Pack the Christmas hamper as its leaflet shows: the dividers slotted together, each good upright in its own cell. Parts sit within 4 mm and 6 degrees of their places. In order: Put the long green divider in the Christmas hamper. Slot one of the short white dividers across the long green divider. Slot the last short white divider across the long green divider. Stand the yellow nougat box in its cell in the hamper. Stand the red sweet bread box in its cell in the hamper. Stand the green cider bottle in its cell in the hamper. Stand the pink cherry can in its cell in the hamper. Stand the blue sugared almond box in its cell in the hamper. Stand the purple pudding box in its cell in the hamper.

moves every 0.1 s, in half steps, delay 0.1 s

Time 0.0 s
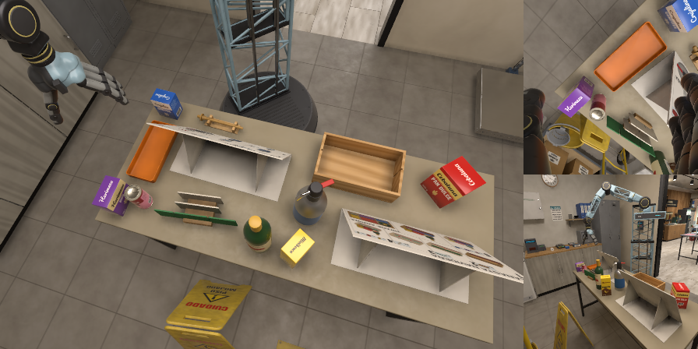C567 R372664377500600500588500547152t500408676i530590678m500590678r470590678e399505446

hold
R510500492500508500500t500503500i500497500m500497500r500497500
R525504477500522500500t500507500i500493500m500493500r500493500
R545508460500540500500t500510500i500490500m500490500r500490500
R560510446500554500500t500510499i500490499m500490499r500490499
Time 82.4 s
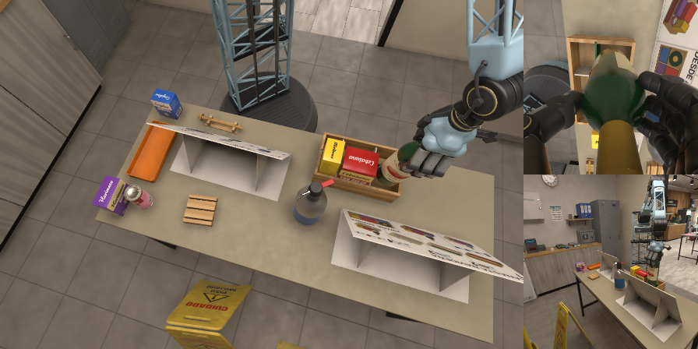C567 R597677345494600508473506404071t500456676i530539677m500551678r470542677e562529415

R500508498
R504504494
R506502490
R506504492
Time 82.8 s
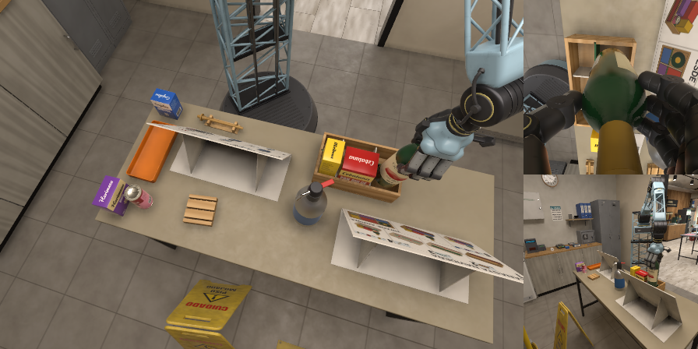C567 R597680344494599509473507404071t500456676i530539677m500551678r470542677e563532414

R500508500498500500500
R492516512494500498500
R487524523490500494500
R485532527488500492500
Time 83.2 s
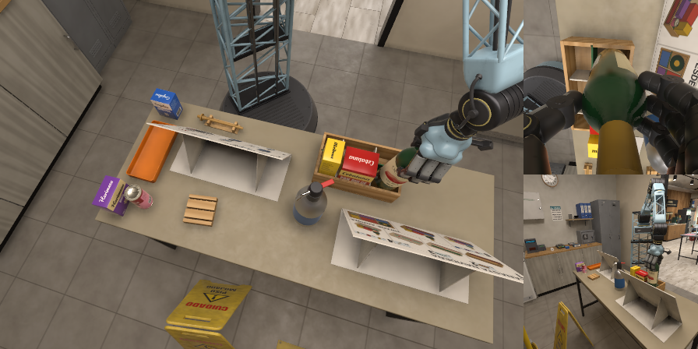C567 R597684344494600507473505404071t500456676i530539677m500551678r470542677e564534413

R487536525490500494500
R491536516492500496500
R496534508
R498522502
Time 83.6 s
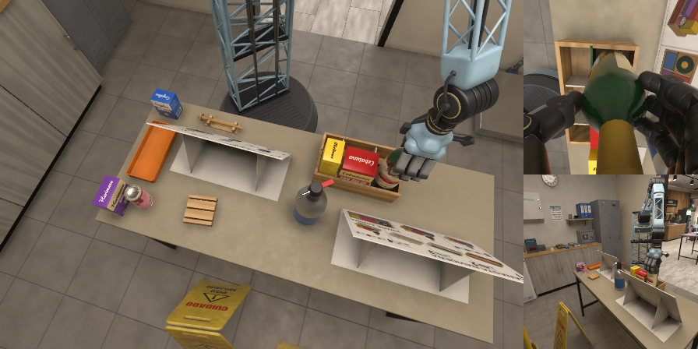C567 R595693348498600500473499404071t500456676i530539677m500551678r470542677e564533414

R500512500
R500504500
R500500502
hold
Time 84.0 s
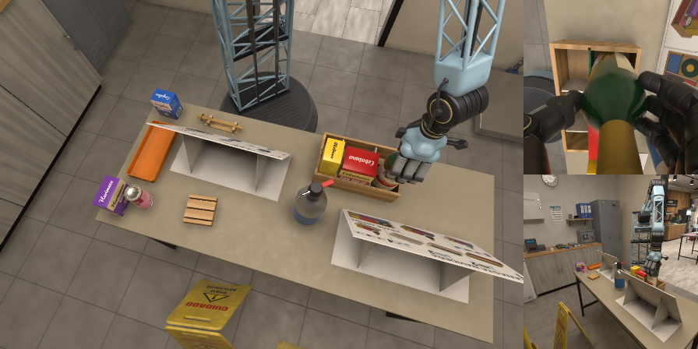C567 R595698348499600499473499404071t500456676i530539677m500551678r470542677e565537412

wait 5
R498490502
hold
hold
hold
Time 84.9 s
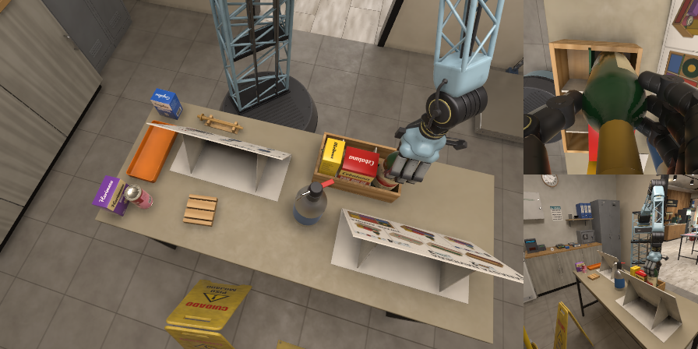C567 R595698349499600499473499404071t500456676i530539677m500551678r470542677e565537412

R498500500t500514497i500493499m500491499r500493499
Rt500499500i500499500m500499500r500499500
Ri500501500m500501500r500501500
hold
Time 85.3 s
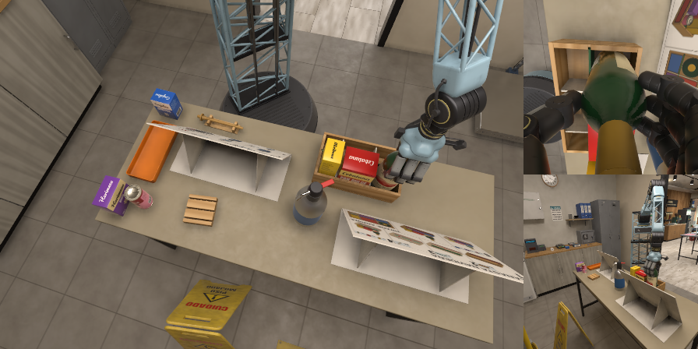C567 R594699348499600499473499404074t500454676i530540677m500552678r470542677e565537412

Rt500501500i500501500m500501500r500501500
R500496500t500500499i500502500m500501500r500501500
R500496500t500496500i500506500m500505500r500506500
R500496500t500490500i500512500m500508500r500511500
R500496500t500486500i500514501m500510500r500512501
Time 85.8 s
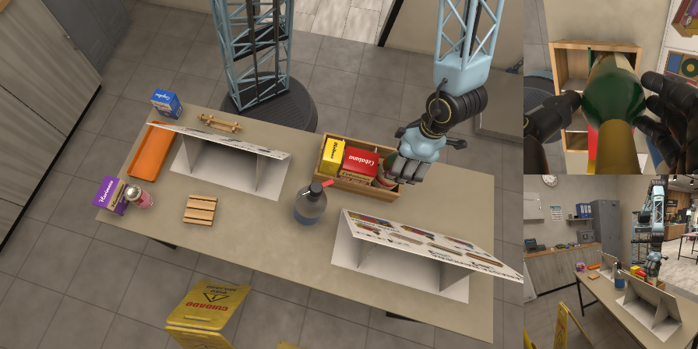C567 R595698348498600499473499404083t500450676i530546677m500557678r470549677e565537412

R500492500t500487500i500513501m500511500r500511501
R498480500t500492500m500507500
R498466502m500503500r500504500
R498446502i500502500m500499500
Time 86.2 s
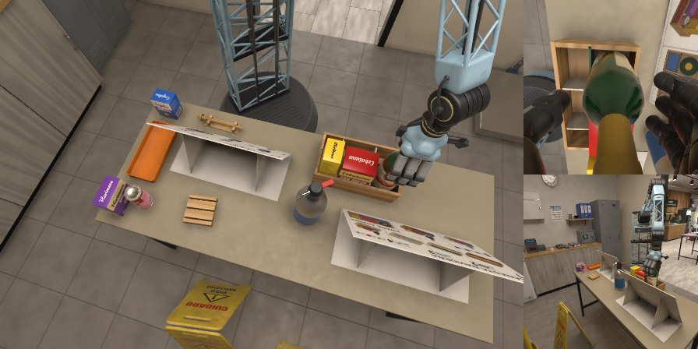C567 R594695348498600499473499404104t500439676i530559678m500566678r470559678e564535413

R500428502m500498500
R502400498m500497500
R494384498m500497500
R462392495502498502500m500497500
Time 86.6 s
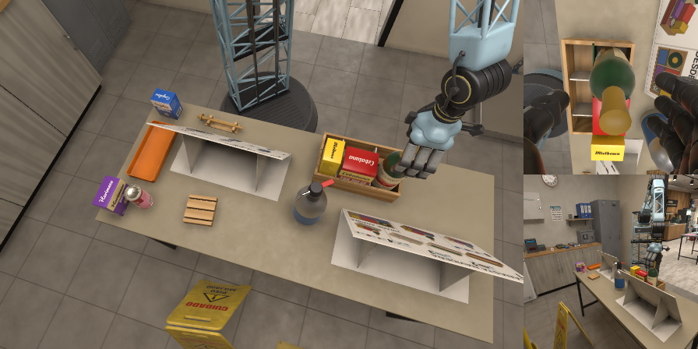C567 R595678348499600499473498404103t500438676i530560678m500564678r470560678e561525418

R420418493502494502500m500497500
R381456488502492502500
R359484485502492502500m500498500
R353500488502490504500
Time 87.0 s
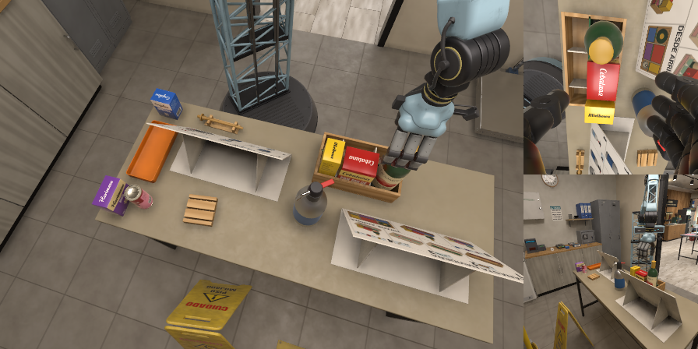C567 R576664347498600499477499403100t500438676i530560678m500561678r470560678e550512423

R353504488502490504500
R353504490502490504500
R351506490500490502500
R354506490500490502500
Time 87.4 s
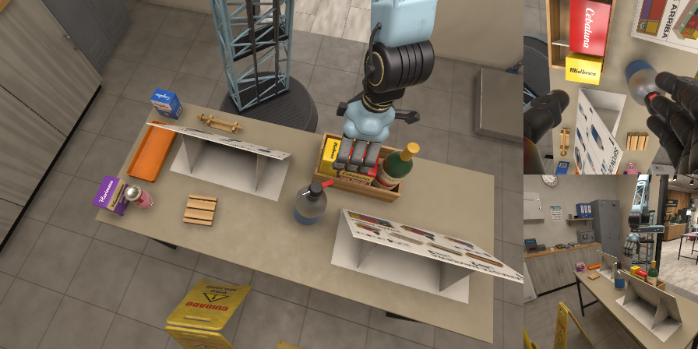C567 R546665344496600500485499401099t500438676i530560678m500560678r470560678e535508419

R355506489500490504500
R356508491502490504500
R356510491502490504500
R354508492500492504500
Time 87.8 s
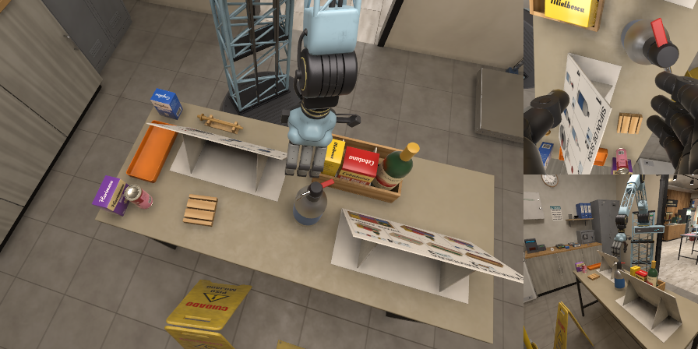C567 R516666342494600500492500400099t500438676i530560678m500560678r470560678e519506415

R354504491500490504500
R356502491500490504500
R354504492500490502500
R354504490500490502500
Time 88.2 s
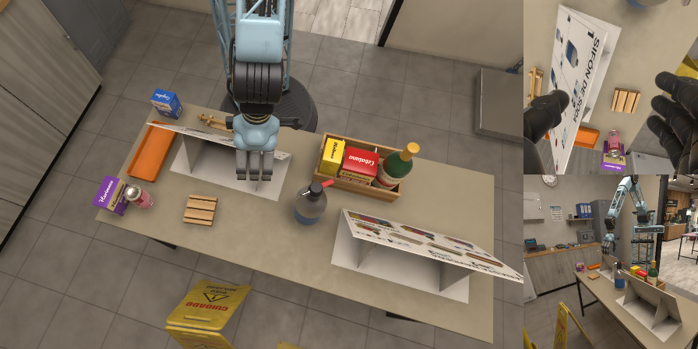C567 R481668340492600500501500400099t500438676i530560678m500560678r470560678e498508411

R353502490500490504500
R357502487498492504500e416516495
R357504485498490504500
R353504484500490504500
